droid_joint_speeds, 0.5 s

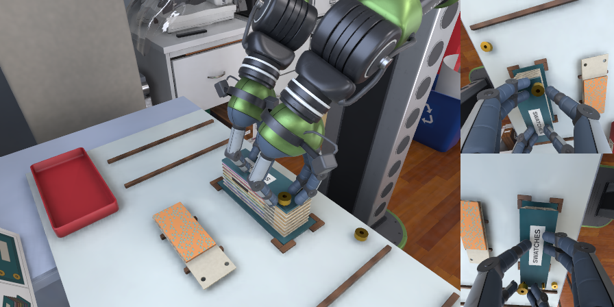R joints -46 15 58 -33 -44 -126, 462 117 94, 0 0 -100, -98 -18 0, 17, tips 0 -17 145, 12 16 146, -12 17 146. L joints 4 -5 83 21 -43 147, 480 220 99, -1 -1 -100, 95 -31 -1, 24, tips 0 21 145, 12 -20 147, -12 -20 146. Torso joints 814. Base. Camera 749 465 446, -46 -66 -60, -81 59 -3

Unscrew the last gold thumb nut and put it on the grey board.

[0.00, 0.00, 0.00, 0.00, 0.00, 0.00, 0.85, 0.000, 0.000, 0.000, 0.000, 0.000, 0.000, 0.000, 0.000, 0.000, 0.19, 0.22, -0.24, 0.59, -0.95, -1.71, 0.81, 0.000, 0.000, 0.000, 0.000, 0.000, 0.000, 0.000, 0.000, 0.000, 0.000, 0.000, 0.000, 0.000]
